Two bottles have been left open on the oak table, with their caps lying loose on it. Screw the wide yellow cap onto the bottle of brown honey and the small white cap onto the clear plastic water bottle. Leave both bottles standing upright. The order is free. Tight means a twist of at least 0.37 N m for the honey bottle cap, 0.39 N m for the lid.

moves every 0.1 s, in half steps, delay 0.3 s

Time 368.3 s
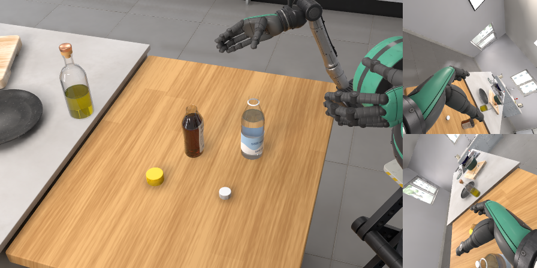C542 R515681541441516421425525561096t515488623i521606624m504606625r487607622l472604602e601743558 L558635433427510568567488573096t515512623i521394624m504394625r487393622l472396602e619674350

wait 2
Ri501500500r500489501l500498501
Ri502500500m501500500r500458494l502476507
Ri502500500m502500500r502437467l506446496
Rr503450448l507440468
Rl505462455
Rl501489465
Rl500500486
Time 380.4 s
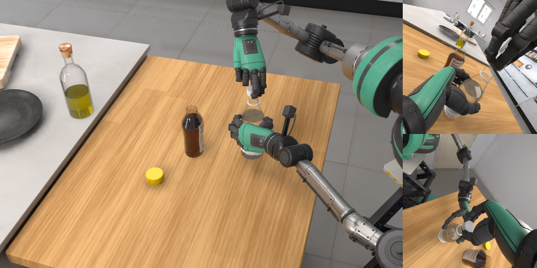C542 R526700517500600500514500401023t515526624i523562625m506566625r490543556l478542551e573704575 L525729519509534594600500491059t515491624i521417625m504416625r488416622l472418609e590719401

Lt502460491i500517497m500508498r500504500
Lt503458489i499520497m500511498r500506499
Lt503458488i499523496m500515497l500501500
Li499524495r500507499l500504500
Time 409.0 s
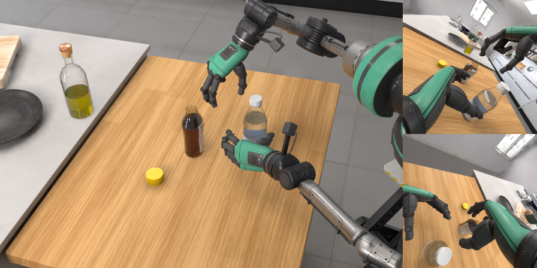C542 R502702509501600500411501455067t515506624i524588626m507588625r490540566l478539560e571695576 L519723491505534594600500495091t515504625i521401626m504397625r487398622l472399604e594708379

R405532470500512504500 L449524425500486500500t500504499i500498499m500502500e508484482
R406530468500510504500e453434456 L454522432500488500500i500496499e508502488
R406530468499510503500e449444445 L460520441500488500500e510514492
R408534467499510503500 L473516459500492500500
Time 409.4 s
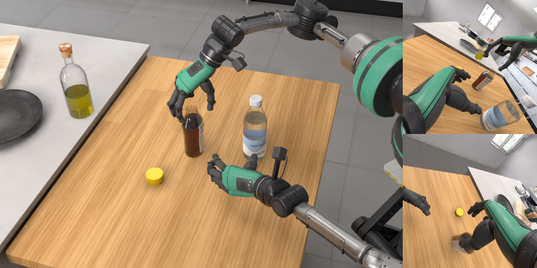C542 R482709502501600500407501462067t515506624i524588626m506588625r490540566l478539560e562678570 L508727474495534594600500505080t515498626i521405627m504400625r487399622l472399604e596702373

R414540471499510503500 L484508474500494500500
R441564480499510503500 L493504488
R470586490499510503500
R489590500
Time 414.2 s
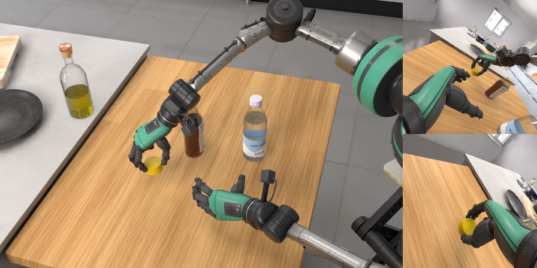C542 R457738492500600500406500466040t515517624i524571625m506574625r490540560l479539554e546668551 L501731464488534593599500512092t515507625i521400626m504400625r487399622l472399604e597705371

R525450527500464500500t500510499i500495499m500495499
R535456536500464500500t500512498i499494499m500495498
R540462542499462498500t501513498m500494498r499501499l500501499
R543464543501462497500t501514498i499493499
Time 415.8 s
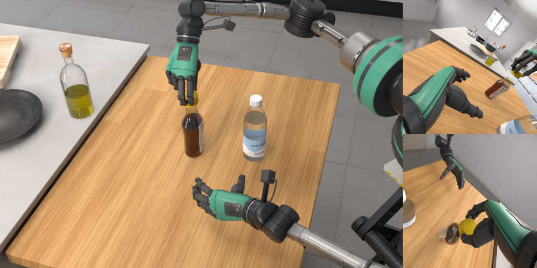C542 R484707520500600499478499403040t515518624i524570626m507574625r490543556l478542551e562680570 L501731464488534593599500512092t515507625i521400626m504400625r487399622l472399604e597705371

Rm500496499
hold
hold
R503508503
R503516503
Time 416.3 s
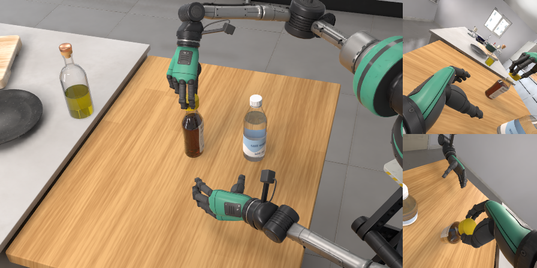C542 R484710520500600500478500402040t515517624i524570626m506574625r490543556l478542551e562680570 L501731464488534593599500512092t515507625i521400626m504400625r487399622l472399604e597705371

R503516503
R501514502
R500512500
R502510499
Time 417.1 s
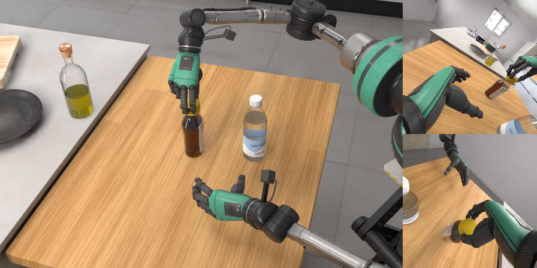C542 R485714521500600500478500403040t515517624i524570626m506574625r490543556l478542551e564682571 L501731464488534593599500512092t515507625i521400626m504400625r487399622l472399604e597705371

R500500500t501512499i500494499m500494499
R500502500t502522495i499489497m500490497r500500501l501499501
R500506500t503528493i498486496m500486496
R500510500t503528493
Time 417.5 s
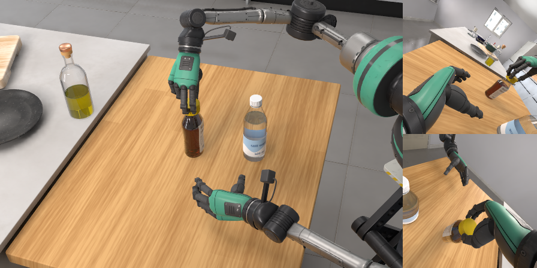C542 R485714521500600500478500403040t514518624i524570626m506574625r490543556l478542551e564682571 L501731464488534593599500512092t515507625i521400626m504400625r487399622l472399604e597705371

R502512499t503529492i498485496m500484495r500501499l500501499
R502510499t502530492
R500512500502504499500t503534490i498483495m500484495
R497514499502518499500t504538487i498482494m499482494
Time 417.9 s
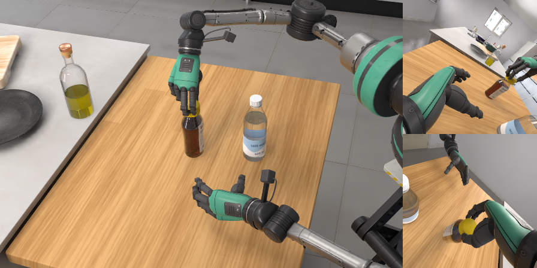C542 R485716521500600499478499403038t515518624i523569625m506573625r490543557l478541552e564683571 L501731464488534593599500512092t515507625i521400626m504400625r487399622l472399604e597705371

R497514499500534500500t504542485i498480494m499481493
R498514501500552500500t505542485
R496514501500566500500i497481494
R496514500500574500500
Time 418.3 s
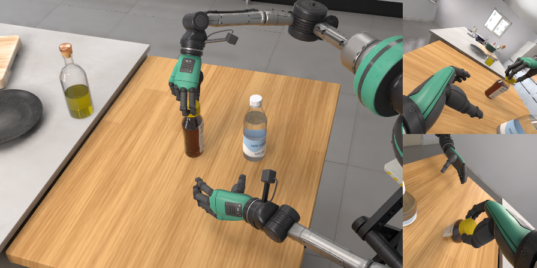C542 R485716520499600500465500406037t514518624i524568625m506573625r490543556l478542551e566685573 L501731464488534593599500512092t515507625i521400626m504400625r487399622l472399604e597705371

R496514500499574498500
R494512500499574498500
R494512502500576500500
R494512502500576500500
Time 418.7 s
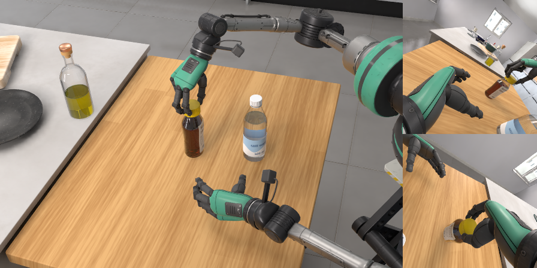C542 R484716520500600500424499435037t514519624i524568625m506573625r490543556l478542551e571693576 L501731463488534593599500512092t515507625i521400626m504400625r487399622l472399604e597705371

R494512502502574499500
R495512504502574499500
R497512503500576500500
R497512503500576500500
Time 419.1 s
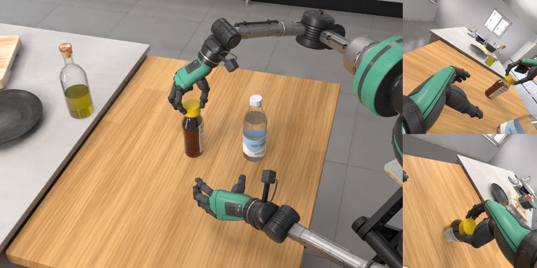C542 R483716520500600500401500485037t514519624i524568625m506573625r490543556l478542551e571692575 L501731464488534593599500512092t515507625i521400626m504400625r487399622l472399604e597705371

R497510503502572499500
R500510504502560499500e468462478
R500510504502546499500e473474480
R499510503502526499500e485486489
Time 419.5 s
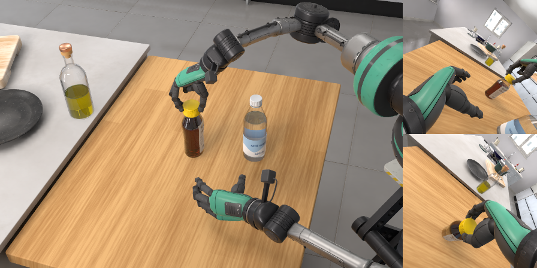C542 R483716520500600499408500538037t514519624i524569625m506573625r490543556l478542551e564683572 L501731464488534593599500512092t515507625i521400626m504400625r487399622l472399604e597705371

Re494496496
hold
R501510504500502500500
hold
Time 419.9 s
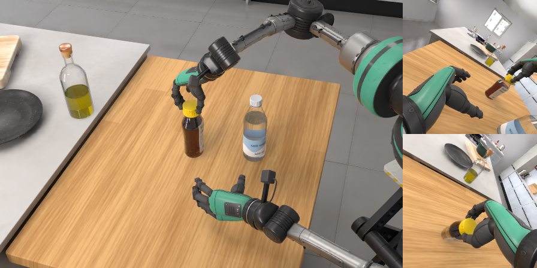C542 R482717520500600500418500557037t514519624i524569625m505573625r490543556l478542551e561680569 L501730464488534593599500512092t515507625i521400626m504400625r487399622l472399604e597705371

R501510502
R501508502
R501498502
R502486499
R508472486502498499500t506538487i498481494m500481494
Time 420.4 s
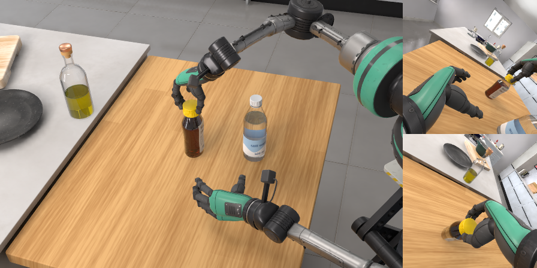C542 R482717520499600499418500557037t514519624i524569625m505573625r490543556l478542551e561680569 L501731464488534593599500512092t515507625i521400626m504400625r487399622l472399604e597705371

R515462466500494500500t505532491i498484496m500485496
R526470440500492500500t505536488i498483494m500483494
R533482420501490502500t504540486i497480494m500481493
R537490413500488500500t503541485i497479493m500480493
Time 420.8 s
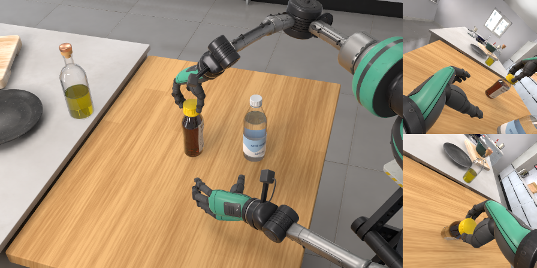C542 R483714519501600500417500556038t515518624i524569625m506573625r490543556l478542551e560678568 L501731464489534593599500512092t515507625i521400626m504400625r487399622l472399604e597705371

R537496413500488500500e475470469
R533498425500488500500
R528502440498490501500m500480492
R518510463497494499500
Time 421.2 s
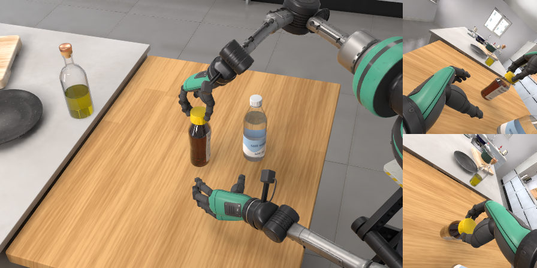C542 R490711502500600500413500550038t516519624i524569625m506573626r490543556l478542551e555670562 L501731464488534593599500512092t515507625i521400626m504400625r487399622l472399604e597705371

R509518484
R502520495
R500518500
R500508500
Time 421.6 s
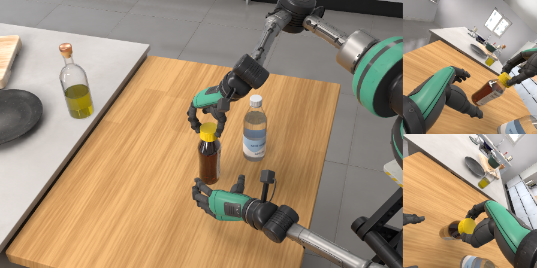C542 R495713491500600500410500544038t516519624i524569625m507573626r490543556l478542551e552668558 L501731464488534593599500512092t515507625i521400626m504400625r487399622l472399604e597705371

hold
hold
hold
hold
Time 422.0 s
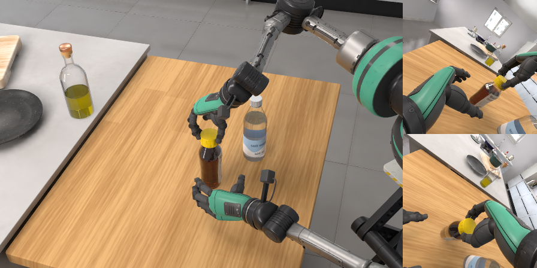C542 R495716490500600500410501544038t516519624i524569625m507573625r490543556l478542551e552668558 L501731464488534593599500512092t515507625i521400626m504400625r487399622l472399604e597705371

R501504502t501522495i499489497m500490497 L495502510
R503504501501496502500t500501500i500499500m500499500 L492508524e492516523
R501504502500476500500t500499500i500501500m500501500 L485518544e484530541
R501504502499454498500t500499500i499502500m500501500 L479524562
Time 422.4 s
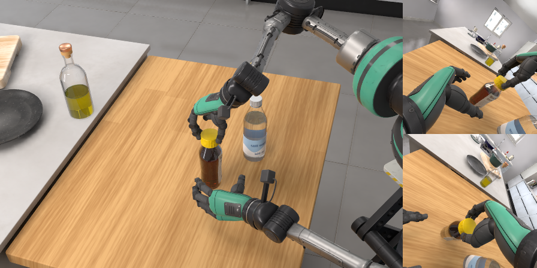C542 R495716490500600500410501544038t516519624i524569625m507573625r490543556l478542551e552668558 L501731464488534593599500512092t515507625i521400626m504400625r487399622l472399604e597705372

R500504504501430497500t499499500i499502500m500502500 L479528568
R501502504500414500500t499498500i500502500m500503500 L482524565
R501502502500408500500t498494500i500509500m500508500r500498503l501498502 L486522559
R503500501500406500500t498490499i500513500m500512500r500499503l500499503 L491520553
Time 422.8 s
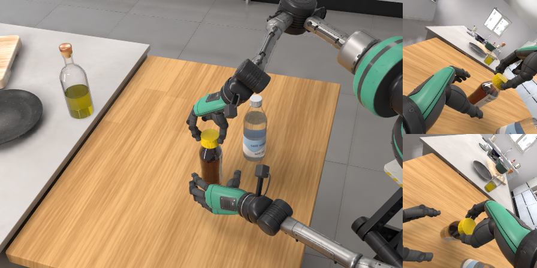C542 R496717490501600500402501522043t518516625i524571626m507574626r490543556l478542551e556674564 L498735474489534593599500512092t515507625i521400626m504400625r487399622l472399604e592710383

R500498500498404501500t497491499m500508500r500498506l501498506 L493516542
R500500500497404499500t499497500m500503500r500500504l500499504 L495512530t500498500i500502500m500503500r500502500l500498499
R500500500497406499500t500501501r500499503 L497506514t500492500i500508500m500509500r500508500l500502501
R502498499498406501500t500503501r500500502l500500502 Lt500489500i500511500m500513501r500511500l501506503
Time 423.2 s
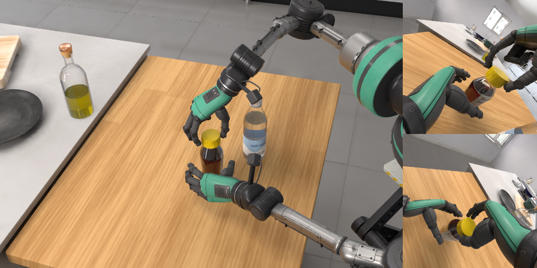C542 R496717490501600501411501455061t516508624i524582626m507585626r490542559l478541553e564683572 L495740487489534593599500512092t515507625i521400626m504400625r487399622l472399604e589713393

R502498499498406501500t500502500r500500502 Lt500490500i500510500m500512501r500511500
R503498501499406498500r500500502e460468468 Lt500490500i500510500m500512500r500511500l500506503
R500498500499406498500r500500502l500500501 Lt500490500i500511500m500512500r500511500l500509503
R502500499499406498500 Lt500490500i500511500m500513500r500512500l500511502
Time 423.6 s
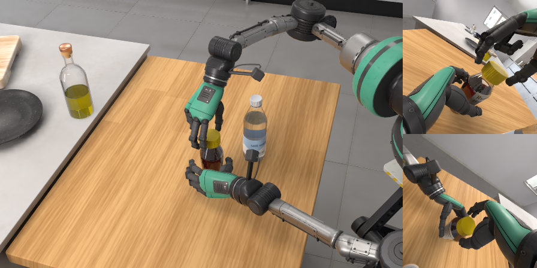C542 R496717490500600501461501408063t515507625i524585626m507586626r490541563l478540557e562680570 L495741490489534593599500512072t515497625i521409626m504411626r487408622l472402606e589714395

R502498499499406498500r500499501 Lt500503500i500511500m500512500r500512500l500511501
R502498499499406498500r500499501l501499501 Li500513500m500503500r500512500l500511500
R502498499499406498500 Lt500494499i500503499m500503498r500506500l500512500
R502498499502410499500 Lt501472497i500506498m500504498r500502499
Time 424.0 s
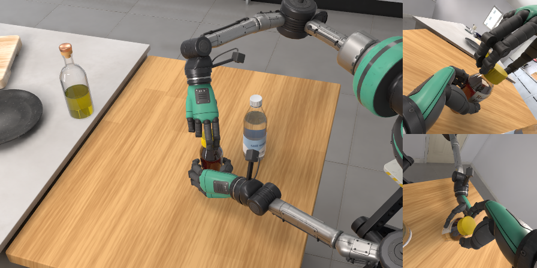C542 R496717491500600500530500405063t515508624i524585626m507586626r490541565l478540559e551673559 L495741490489534593599500512052t515490625i521423626m504424626r487423622l473415609e589714395

R502498499502422499500e469474432 Lt503456491i499512496m500509497r500503499
R503498501502440499500 Lt503455489i499517496m500511497
R501498502502466499500e490486469 L500498500t502456487i499522494m501515495r501505499l500502500
Lt502457488i500523494m501516495r501506498l500504500
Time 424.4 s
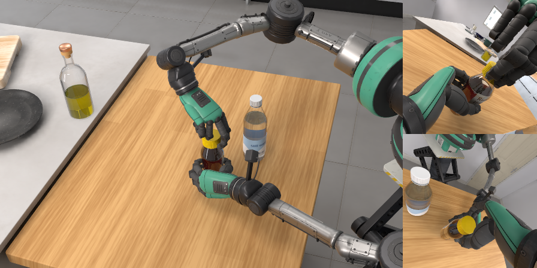C542 R497716491500600499583500445063t515508624i524585626m507586626r490540566l479539560e542667544 L495741490489534593599500512050t516491625i521426625m504427625r487427622l473427609e589714395

hold
hold
hold
Lr501504499
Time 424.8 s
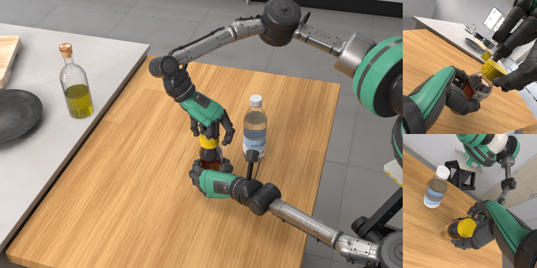C542 R497716491500600500593500464063t515508624i524585626m507586626r490540566l479539560e541666540 L495741490489534593599500512048t516489625i521425625m504426625r487427622l473431609e589714395

hold
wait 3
Lt501457487
hold
L500496500
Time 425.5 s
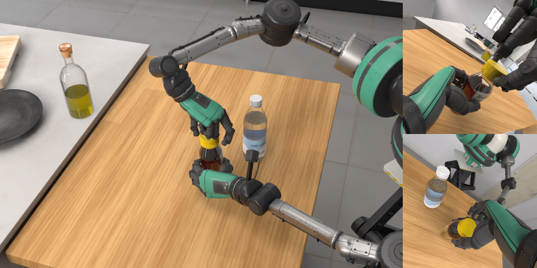C542 R497716491500600500593500463063t515508624i524585626m507586626r490540566l479539560e541666540 L495741490489534593599500512048t516489625i521425625m504427625r488427622l473432609e589714395

hold
hold
R500500500
R499500498t500503500i500498500m500497500
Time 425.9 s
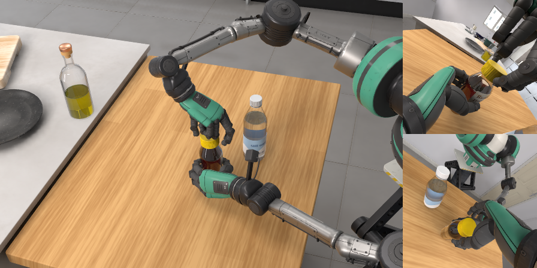C542 R497716491500600500593500463063t515508624i524585626m507586626r490540566l479539560e541666540 L495741490489534593599500512048t515489624i521426625m504426625r488426622l473432609e589714395

Rt500505500i500496500m500495500
Ri500496500m500495500
Rt500504500i500495500m500494500
Rt500504500i500495500m500494500
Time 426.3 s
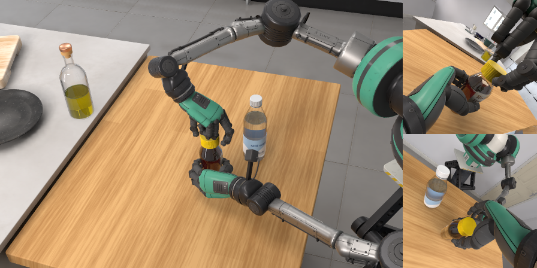C542 R496717491500600500593500463058t515510624i524583626m507583626r490540566l479539560e541666539 L495741490489534593599500512048t515489624i521426625m504426625r488426622l473432609e589714395

Rt500504500i500495500m500494500
Rt500504500i500495500m500494500
Rt500504500i500494500m500494500
Rt500499500i500494500m500499500
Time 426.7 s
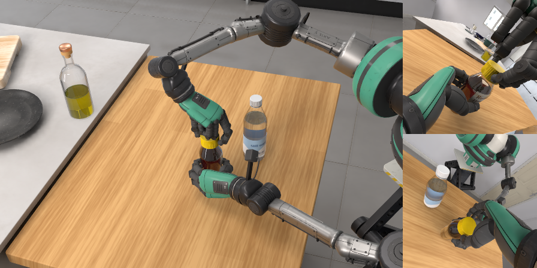C542 R496717491500600500593500463046t515515624i524577626m507576626r490540566l479539560e541666539 L495741490489534593599500512048t515489624i521426625m504426626r488426622l473432609e589714395

Ri500497500m500500499
R500498500500504500500t501516497i499493498m499491497r500500499l500500499
R500498500500518500500t502532492i499487496m499484494r500500497l500500497
R500498500501538502500t504542485i498480494m499479492l501500497
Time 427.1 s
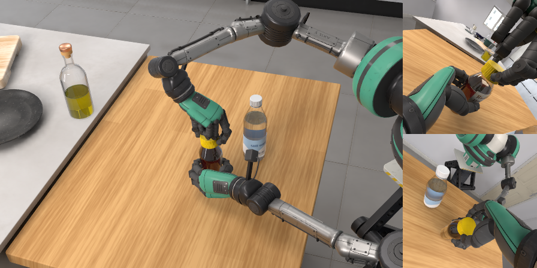C542 R496717491500600500593500463044t515515625i524573626m507574626r490540566l479539560e541666540 L495741490489534593599500512048t515489624i521425625m504426626r488426622l473432609e589714395

R503500501501558502500t504537488i498482495m500481493r500500497 L502498499500500500500
R501500502498574501500t504533491i498483496m500482494r500500497l501501497
R501500502498580501500t504536488i497481495m499480493
R501500502499582503500t505540486i497480494m499478492r500500497l500500498
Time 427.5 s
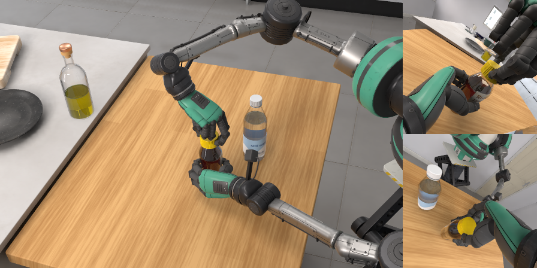C542 R496717491500600501580500440039t514519624i524572625m506573625r490540563l479539557e544666545 L495741490489534593599500512048t515489624i521425625m504426626r488426622l473432609e589714395

R500500500501582502500r500500497l500500498
R498500501500582500500l500500498
R498500501498582501500r500501498l500501498
R501500502499582503500
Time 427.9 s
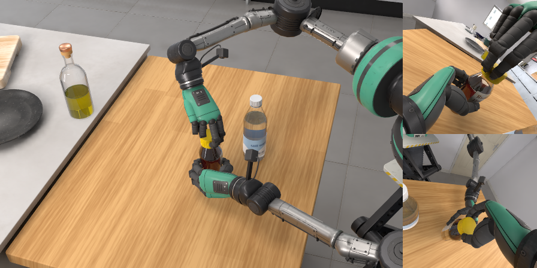C542 R496717491500600501532501405039t514518624i524572625m507572625r490540560l479539554e553670559 L495741490489534593599500512048t515489624i521425625m504426626r488426622l473432609e589714395

R501500502501582502500
R500500500501582502500r500501499l500501499 Lt503458488m501517494r500505499l500502500
R498500501501582502500
R498500501499582503500
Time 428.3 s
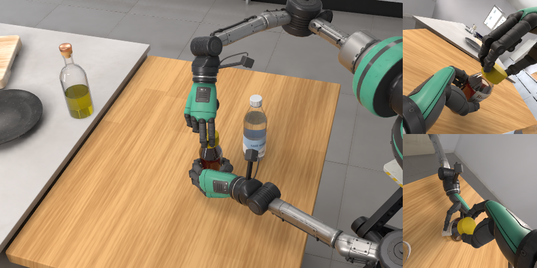C542 R496717491501600500472500404039t515518624i524572625m507572625r490541558l479540552e562679569 L495741490489534593599500512048t515489624i521425625m504426626r488426622l473432609e589714395

R500500500499582503500t506541485i497480494r499501499l500501500
R500500500501582502500
R498500501501582502500
R498500501499580503500
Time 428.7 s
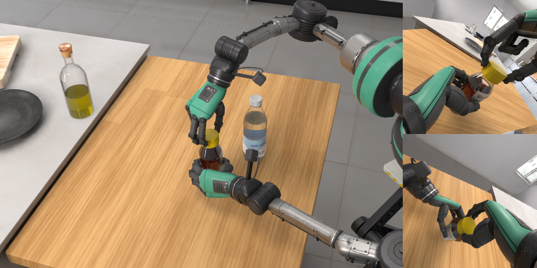C542 R496717491500600500422500438039t515518624i524572625m507572626r490542557l478541551e565684572 L495741490489534593599500512048t515489624i521425625m504426626r487426622l473433609e589714395

R500498500499570503500e476458477
R498498501499560503500
R498498501501550502500t512540486r500501499
R500498500501540502500t515541485
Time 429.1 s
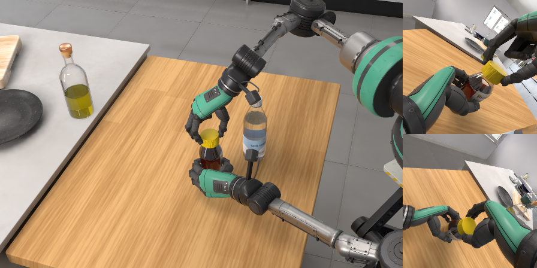C542 R496717491501600500401501490038t510519624i525571625m508573626r490542556l478542551e561676569 L495741490489534593599500512048t515489624i521425626m504426626r487426622l473432609e589713395

R500498500501524502500
Rt519541485m497476490
hold
Rt521542484
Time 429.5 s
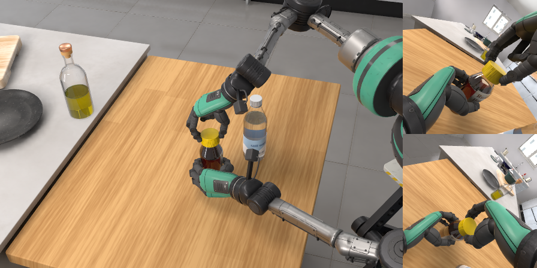C542 R496717491500600500401500517038t506519623i525569625m508573626r490543556l478542551e558670564 L495741490490534593599500511048t515489624i521425626m504426626r487426622l473432609e589713395

R498498501500502500500
R498498501500494500500t521542484
R499498503500486500500 Lt502468494i500518496m500514496r500504499l500501500
R499498503499490503500t521542484 Lt501489499i500506499m500505499r500501500
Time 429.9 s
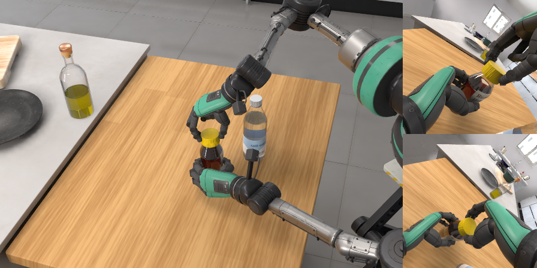C542 R496717491501600500401501516038t508518624i525569625m507573626r490543556l478542551e558670564 L495741490490534593599500511048t515488624i521425626m504426626r487425622l473432609e589712395

Lt500501500i500499500m500499500r500499500l500499500
Lt500501500r500499500l500499500
Rt511542484i496480494m499480492 Lt501502500i500499500m500500499r500499500l500499500
Rt500541485m499484492 Lt501501500i500497500m500499499r500499500l501501500
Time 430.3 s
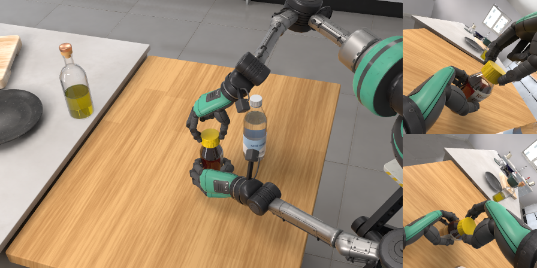C542 R496717491501600500400501508039t518517624i525571625m507571626r490543556l478542551e559672566 L495740490490534593599500511052t513490624i521423626m504423627r487423622l473430610e589712395

Lt502502500i500495500m500495500r500495500l501497500
Rt494540486m500485493 Lt502504500i500490500m500489500r501490500l500485499
Rt492540486 Lt502508500i500487500m500486500r500485499l498479497
Rt490533490i500482495m501489495l500500499 Lt500511500i500484499m500484499r500484499l500480495
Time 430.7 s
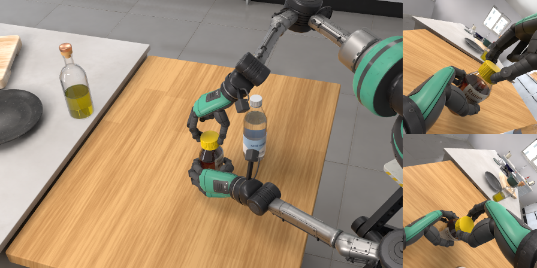C542 R496717491500600499400500509036t530519623i522572625m505567625r490543556l478542551e559672566 L495740490489534593599500511058t514494624i521421626m504421626r487421622l473424610e589713395

Rt489529493i500484496m501490496 Ll501490496
Ll501497498
Ri499484496m500487495l501500500
Lt500499500
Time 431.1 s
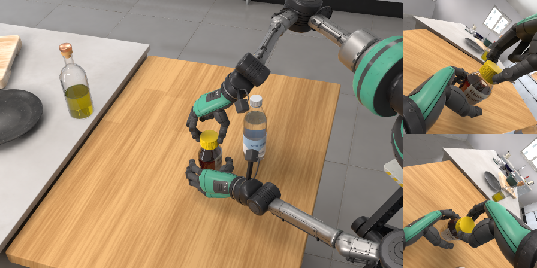C542 R496717491500600500400500510038t523518624i523572625m506570625r490543556l478542550e559672566 L495741490489534593599500512086t515505624i521403625m504403625r487403621l472402605e589714395

L501498497t500501500i500498500m500498500r500498500l499498499
L502494489t500505499i500495500m500494500r500494500l499495498
R500496500 L502490473
R502486499t498530492i498486496 L508480448i500497500l500498499
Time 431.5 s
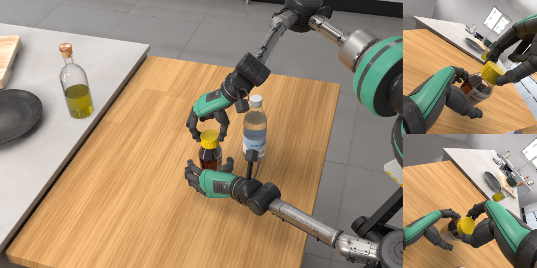C542 R496717491500600500400500510039t518517624i524572625m506571626r490543556l478542550e559672566 L495741490489534593599500512089t515505624i521401625m504401625r487401621l472401605e589714395

R501476502 L510472427
R492470518500506500500t500534490i498484496m500484494 L513468418t500501500e525494432
R483468539500512500500t502538488i498482495m500482493 L514468421e530506439
R475478561500520500500t503542485i498480494m500480492 L514476441e526504456
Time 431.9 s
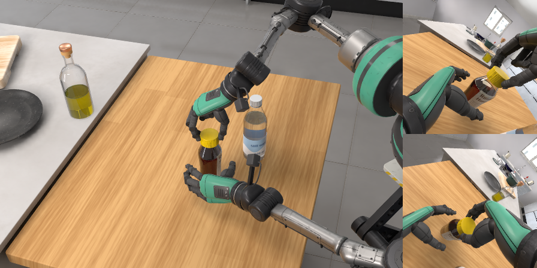C542 R495715491500600500400500510039t515517624i523571625m506572626r490543556l478542550e559671566 L495737479488534593599500512096t515510623i521396625m504396625r487396621l472397603e591710386

R468490579500524500500 L508482465e516500475
R464496585502526499500 L505492485e507502491
R464498583502524499500t504541485 Le503504497
R470498567501520502500
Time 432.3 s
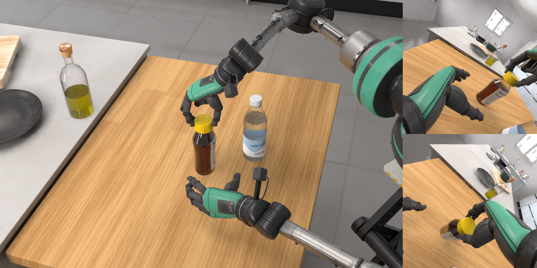C542 R490711503500600499403500523039t514518624i524571625m506572626r490543556l478542550e562676569 L498732466488534593599500513096t515511623i521396625m504396625r487396621l472397603e596711376

R479504551501516502500
R488510530503510501500
R496518512 L502498499
R501520502
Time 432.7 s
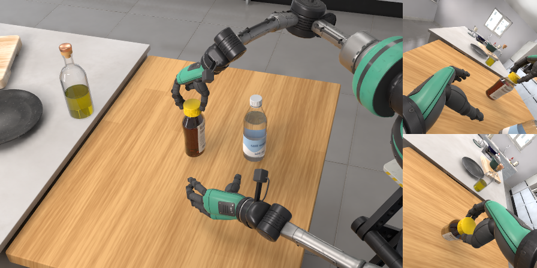C542 R483712519500600499407500538039t514518624i524571625m506572626r490543556l478542550e564681571 L498732465488534593599500512096t515511623i521396625m504396625r487396621l472397603e597711375

R502520499500500500500t503532491i498485496m500484494
R502510499t501511498i499495499m500494498
R502502499t500499500i500501500m500501500
Rt500499500i500501500
